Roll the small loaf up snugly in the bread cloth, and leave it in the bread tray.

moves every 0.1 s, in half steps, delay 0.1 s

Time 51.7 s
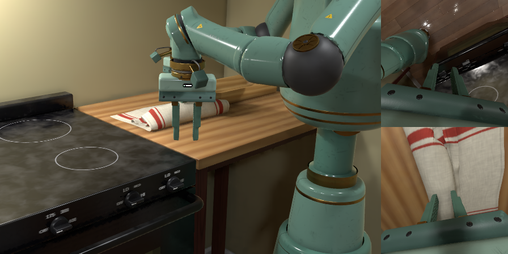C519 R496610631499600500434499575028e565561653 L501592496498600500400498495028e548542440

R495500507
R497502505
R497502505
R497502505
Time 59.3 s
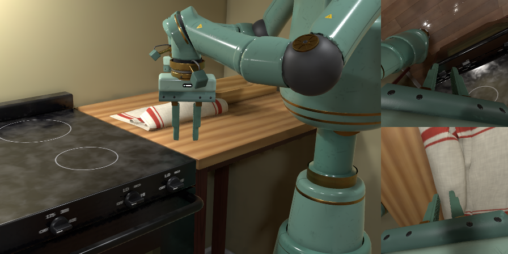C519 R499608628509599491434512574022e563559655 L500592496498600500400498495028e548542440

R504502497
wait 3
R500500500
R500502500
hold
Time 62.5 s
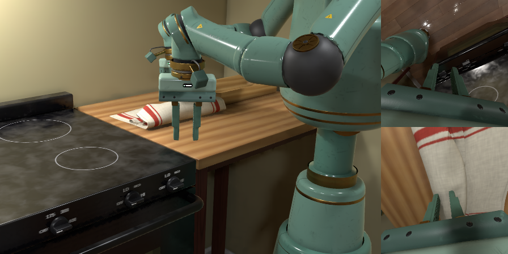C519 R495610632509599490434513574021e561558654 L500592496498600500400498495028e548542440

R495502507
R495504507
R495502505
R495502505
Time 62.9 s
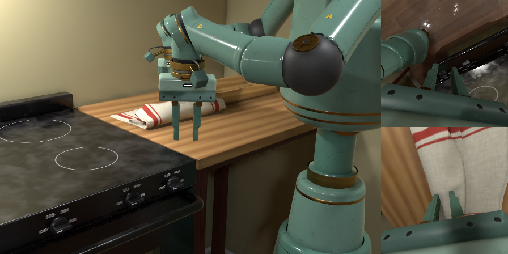C519 R494611633509599490434513574021e560558654 L500592496498600500400498495028e548542440

R495502507
R495502507
R495502507
R495502507
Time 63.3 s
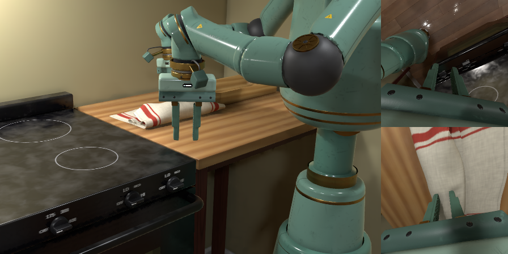C519 R493611634509599490434513574022e559558654 L500592496498600500400498495028e548542440

R495504507
R495504507
R495504507
R493504507
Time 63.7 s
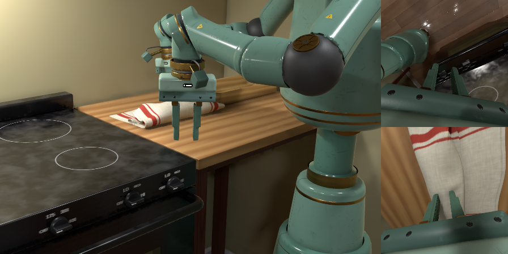C519 R492611636509599490434513574022e558558654 L501592496498600500400498495028e548542440

R493502507
R495502507
R495502507
R495502507
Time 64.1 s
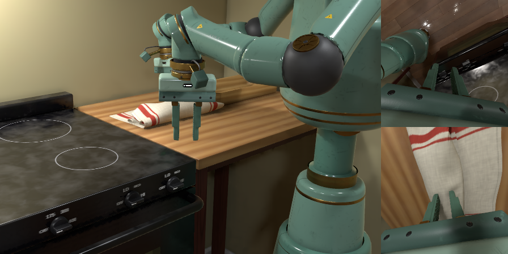C519 R491611637509599490434513574022e558557654 L500592496498600500400498495028e548542440

R495502507
R495502507
R495502507
R495502505
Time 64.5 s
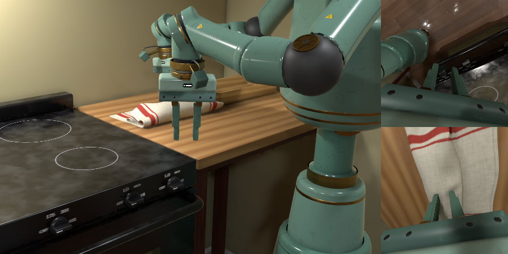C519 R490611638509599490434513574022e557557654 L500592496498600500400498495028e548542440

R495502505
R495502505
R495502507
R495502507
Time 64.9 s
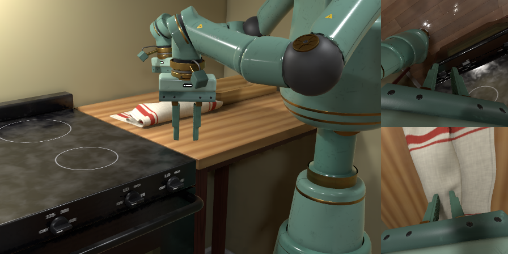C519 R489611639509599490434513574022e556557653 L501592496498600500400498495028e548542440

R495502507
R495502505
R495502505
R495502507
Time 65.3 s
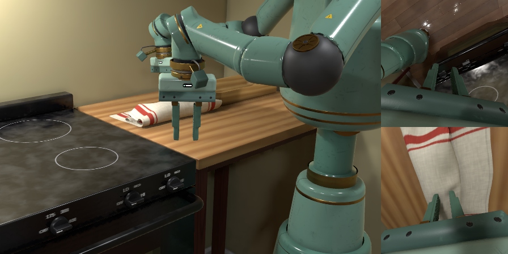C519 R488611640509599490434513574022e555556653 L500592496498600500400498495028e548542440

R495502507
R495502507
R495502507
R495502507
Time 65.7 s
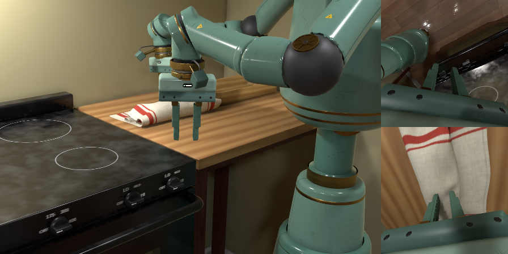C519 R487611642509599490434513574022e554556653 L500592496498600500400498495028e548542440

R495502507
R495502507
R495504507
R495502505
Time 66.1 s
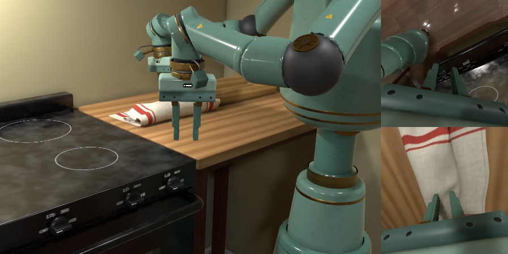C519 R486611643509599490434513574022e553555653 L500592496498600500400498495028e548542440

R495502505
R493502507
R493502507
R495502505
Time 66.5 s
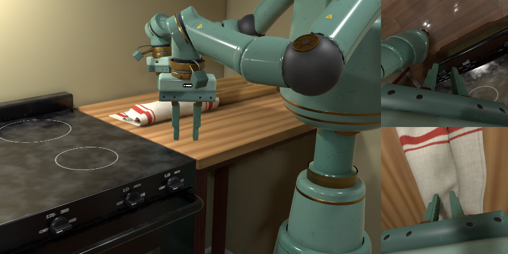C519 R485611644509599490434513574022e552555653 L500592496498600500400498495028e548542440

R495502505
R497502505
R499502504
hold
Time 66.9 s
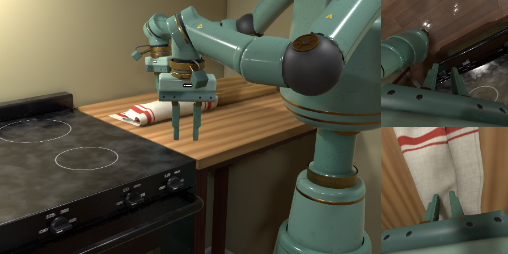C519 R484612645509599490434513574022e551555652 L500592496498600500400498495028e548542440

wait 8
R502502500
R504500497502500502500
R504500497
R504500497505500503500
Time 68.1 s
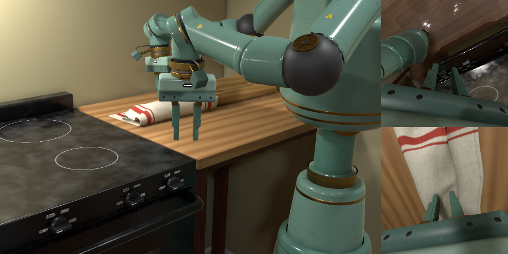C519 R484612645509599491434513574022e551555652 L500592496498600500400498495028e548542440

R505500495505502503500
R507500493505500503500
R507500493505500503500
R507500493503500504500
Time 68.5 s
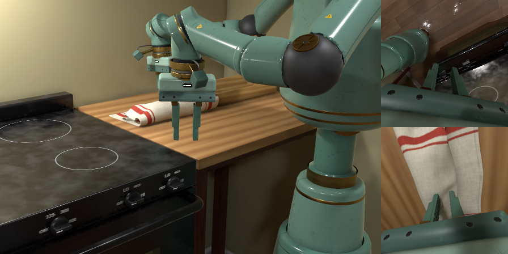C519 R485611644507600494434509574021e553555653 L500592496498600500400498495028e548542440

R507500493503500504500
R507500493503500504500
R507502493503500504500
R507502493503500504500
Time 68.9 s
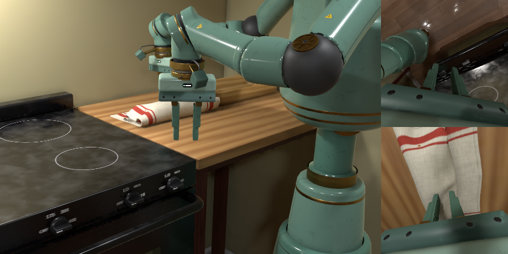C519 R486611643504600496434505575021e555556654 L500592496498600500400498495028e548542440

R507502493503500504500
R507502493502500502500
R508502490502500502500
R508502490502500502500
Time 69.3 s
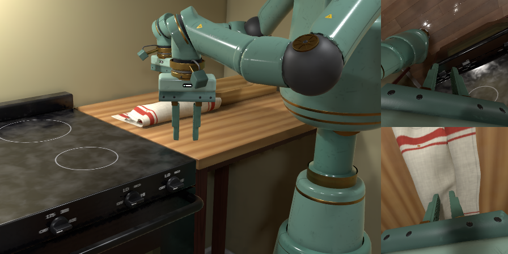C519 R487611642502600498434502575021e557557654 L500592496498600500400498495028e548542440

R507502493502500502500
R507502495502500502500
R507502493502500502500
R505502495502500502500
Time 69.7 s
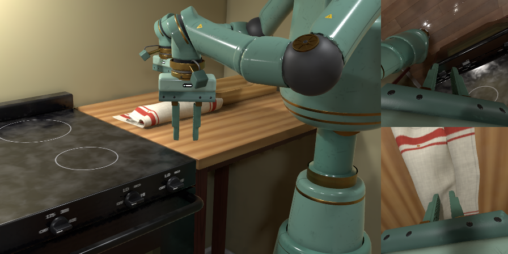C519 R488611641500600500434500575021e559557654 L500592496498600500400498495028e548542440

R503504495500500502497
R505502495
R505502495500500500494
R503502495
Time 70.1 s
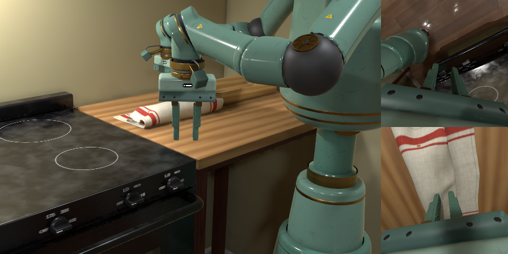C519 R489611640499600501434499575018e560558655 L500592496498600500400498495028e548542440

R503500495500500500496
R505500495
R506500497
R504502497
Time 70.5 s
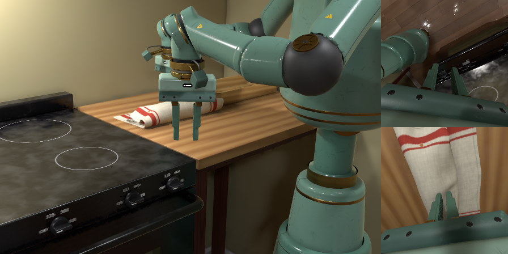C519 R489611639499600501434499575009e560558655 L500592496498600500400498495028e548542440

R503502495500500500491
R505500495
R504500497
hold
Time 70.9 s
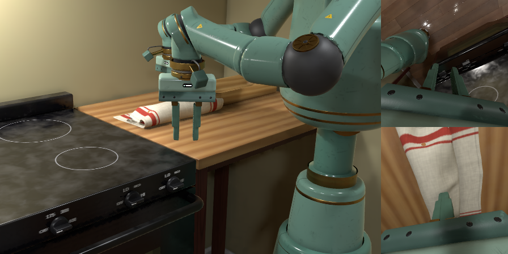C519 R490611638499600501434499575000e561558655 L500592496498600500400498495028e548542440

hold
R502502498
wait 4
R502500500
hold
hold
R500496498
R500494498
R500492498
